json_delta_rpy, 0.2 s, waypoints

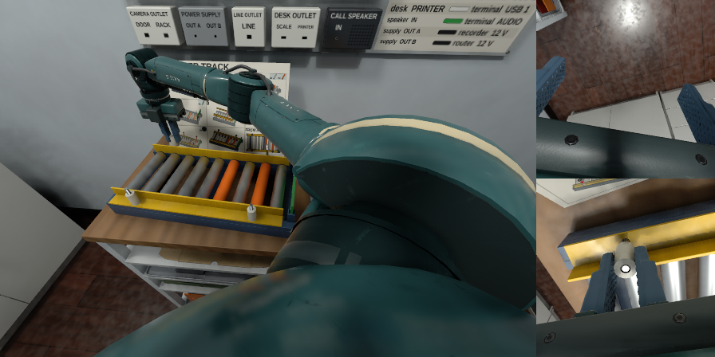R 625 -341 100, 0 0 -100, -90 -43 0, 19. L 433 341 257, 0 0 -100, 0 100 0, 110. Base. Head -56 45. Camera 75 -67 455, 40 -58 -71, -83 -56 0

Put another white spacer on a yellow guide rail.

{"right": {"position": {"x": -0.8, "y": -0.6, "z": -15.0}, "grip": 0.08}, "left": {"position": {"x": -0.3, "y": -0.2, "z": 0.2}}, "head": {"pan": 0.2, "tilt": 0.0}}
